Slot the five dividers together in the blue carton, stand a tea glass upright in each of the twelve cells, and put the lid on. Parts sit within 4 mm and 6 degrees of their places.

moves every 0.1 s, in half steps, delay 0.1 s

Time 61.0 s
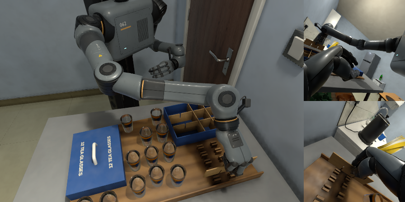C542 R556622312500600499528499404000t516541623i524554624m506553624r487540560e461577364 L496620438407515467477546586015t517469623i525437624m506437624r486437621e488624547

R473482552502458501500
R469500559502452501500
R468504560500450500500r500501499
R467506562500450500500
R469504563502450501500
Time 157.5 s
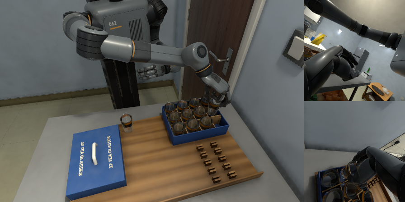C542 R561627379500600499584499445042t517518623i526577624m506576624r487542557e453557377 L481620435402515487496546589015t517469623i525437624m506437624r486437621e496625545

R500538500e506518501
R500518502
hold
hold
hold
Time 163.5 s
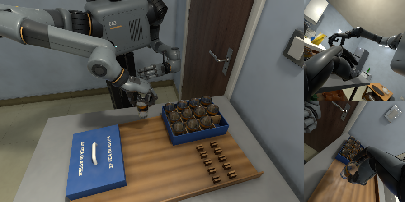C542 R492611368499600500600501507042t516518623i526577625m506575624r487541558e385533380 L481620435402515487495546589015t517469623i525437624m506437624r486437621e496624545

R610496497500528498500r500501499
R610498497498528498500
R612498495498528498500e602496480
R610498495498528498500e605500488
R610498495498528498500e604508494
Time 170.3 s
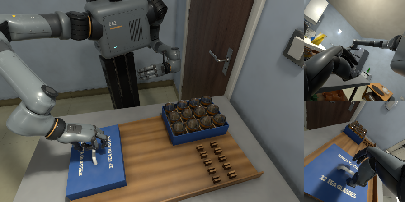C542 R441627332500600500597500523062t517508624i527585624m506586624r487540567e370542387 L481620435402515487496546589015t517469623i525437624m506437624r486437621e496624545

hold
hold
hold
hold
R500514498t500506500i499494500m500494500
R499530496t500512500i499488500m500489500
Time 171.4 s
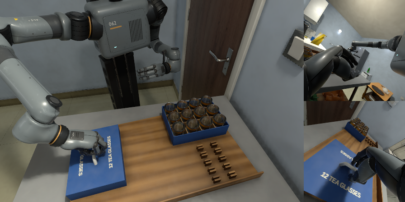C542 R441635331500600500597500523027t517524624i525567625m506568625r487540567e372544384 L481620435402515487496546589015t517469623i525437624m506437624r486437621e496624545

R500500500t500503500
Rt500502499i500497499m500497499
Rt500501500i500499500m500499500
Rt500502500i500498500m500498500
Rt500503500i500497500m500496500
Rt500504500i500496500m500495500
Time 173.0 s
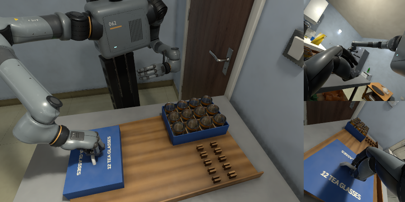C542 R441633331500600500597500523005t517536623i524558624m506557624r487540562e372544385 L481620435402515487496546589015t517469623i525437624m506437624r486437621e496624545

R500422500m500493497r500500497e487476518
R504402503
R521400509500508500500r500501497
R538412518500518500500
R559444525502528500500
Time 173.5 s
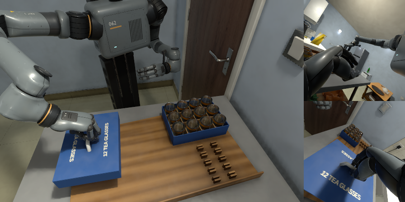C542 R445609333500600500599500517005t517536623i524558624m506557624r487541558e367538391 L481620435402515487496546589015t517469623i525437624m506437624r486437621e496624545

R574476532502534500500r500501499
R582492535500538500500
R583498535500538500500
R581498537500538498500
R581498537498538498500e525492482
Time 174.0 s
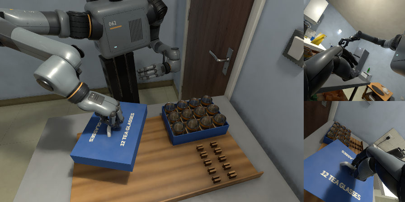C542 R464606341499600501599501485005t517536623i524558624m506557624r487542557e368537391 L481620435402515487496546589015t517469623i525437624m506437624r486437621e496624545

R583500537498538498500
R583500537500538498500
R583500537500538500500
R582500535498538500500
R582500535498538498500
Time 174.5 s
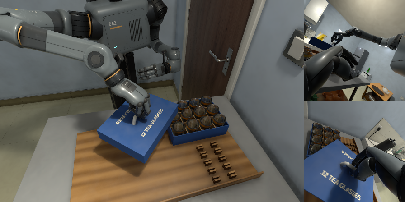C542 R490606352499600500585501448005t517536623i524558624m506557624r487542557e382536380 L481620435402515487496546589015t517469623i525437624m506437624r486437621e496624545

R581500537500538498500e583496462
R582500535500538498500e596494467
R582498535500538500500e602498472
R581498537500538500500e608496481
R581498537500538500500e613492491
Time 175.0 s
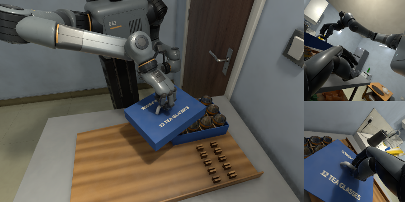C542 R510605361499600500564501423005t517536623i524558624m506557624r487542557e402536373 L481620435402515487496546589015t517469623i525437624m506437624r486437621e496624545

R581498537500538500500
R582498535498538498500
R580500535498538500500
R576502534500536500500
R558512527500526500500e583506527
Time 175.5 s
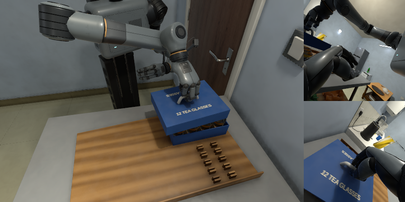C542 R535606371500600500528501404004t517536623i524558624m506557624r487542557e440536375 L481620435402515487496546589015t517469623i525437624m506437624r486437621e496624545

R536520518498516500500
R515514508
R502504500500502498500
hold
hold
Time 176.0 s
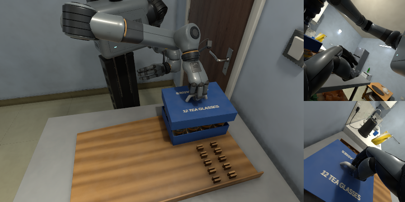C542 R540609373500600500521500402004t517536623i524558624m506557624r487542557e448538378 L481620435402515487496546589015t517469623i525437624m506437624r486437621e496624545

hold
R501512504496492501500
R499528506494486501500
R499542504
R500550500
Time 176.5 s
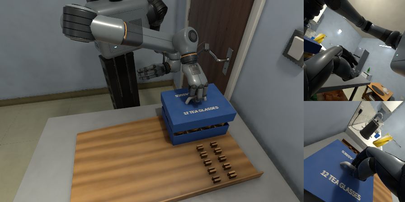C542 R540614374500600497527498404004t517536623i524558624m506557624r487542557e448540377 L481620435402515487496546588015t517469623i525437624m506437624r486437621e496624545

R500542500
R500528500
R500522500
R498522502
R498522500e504506501
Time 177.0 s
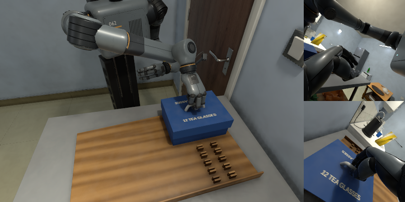C542 R540623374500600497527498404004t517536623i524558624m506557624r487542557e449545377 L481620435402515487496546588015t517469623i525437624m506437624r486437621e496624545

R500522500e508504503
hold
R500502502
hold
R500500500
hold
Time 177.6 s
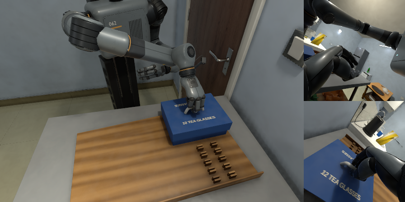C542 R540626374500600497527497404004t517536623i524557624m506557624r487542557e450546377 L481620435402515487496546589015t517469623i525437624m506437624r486437621e496625545

R500500500
hold
hold
hold
R498500500
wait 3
R500502500t501507498i500496499m500497499
Rt500499500i500499500m500499500
Ri500501500m500501500
Rt500498500i500502500m500502500
Rt500498500i500503500m500503500
Rt500497500i500503500m500503500
Rt500491500i501509500m500510500r500499504
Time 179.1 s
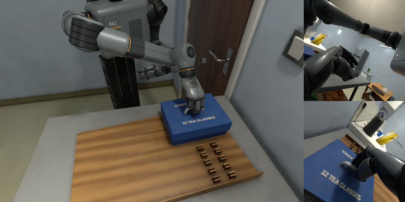C542 R540627374500600497527497404011t517533623i525561624m506560624r487542557e450546377 L481620435402515487496546588015t517469623i525437624m506437624r486437621e496625545

Rt500486501i501514501m500515501r500499505
Rt500483501i502517501m500518501r500499505
Rr500499505
Rr500500505
hold
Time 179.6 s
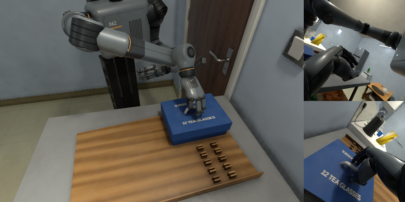C542 R540627374500600497527497404048t517515624i526579625m506580625r487540565e450546377 L481620435402515487496546588015t517469623i525437624m506437624r486437621e496625545

Rr500500502
Rt500499500
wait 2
R500484500
R500454500
R492430513
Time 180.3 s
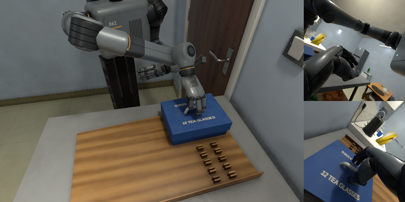C542 R540624374500600497527498404050t517514624i527579625m506580625r487540567e450546377 L481620435402515487496546589015t517469623i525437624m506437624r486437621e496625545

R477418533e477450502
R471426544
R473446540
R481470527500500502500
R492488511
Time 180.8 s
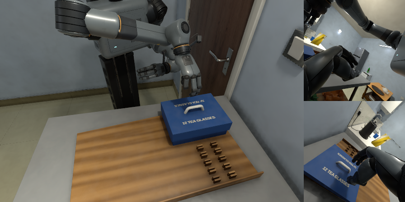C542 R534605383500600497527497404050t517514624i527580625m506580625r487540567e444534377 L481620436402515487496546588015t517469623i525437624m506437624r486437621e496624545

hold
hold
hold
hold
hold
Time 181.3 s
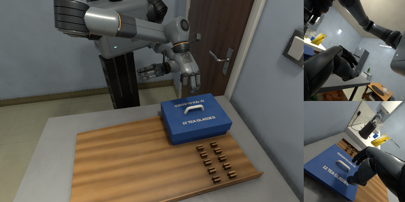C542 R533605384500600497527497404050t517514624i527580625m506580625r487540567e444534377 L481620435402515487496546588015t517469623i525437624m506437624r486437621e496624545

hold
hold
hold
hold
hold
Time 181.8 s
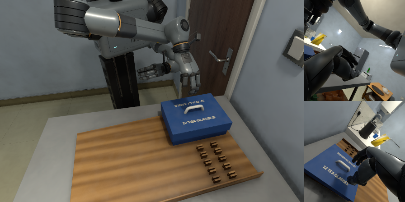C542 R534605383500600497527497404050t517514624i527580625m506580625r487540567e444534377 L481620435402515487496546589015t517469623i525437624m506437624r486437621e496624545

done
